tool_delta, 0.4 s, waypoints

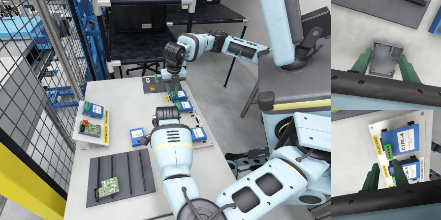R 54 534 679, 2 100 0, 98 -2 21, 29. L 19 607 373, 0 100 0, -27 0 96, 59. Base. Camera 624, 2 70 71, 100 -3 0

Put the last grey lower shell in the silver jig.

R623477505502500503500 L455541436500500502491 B500500500
